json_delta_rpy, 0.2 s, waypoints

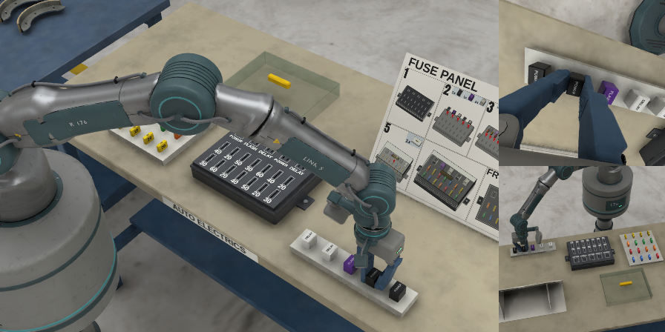R 280 -667 31, -1 0 -100, 18 98 0, 21. Base. Camera -552 -984 1221, 59 41 -70, 50 -86 -8

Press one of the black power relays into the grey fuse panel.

{"arm": {"position": {"x": 0.3, "y": -0.5, "z": 1.1}, "grip": 0.00}}
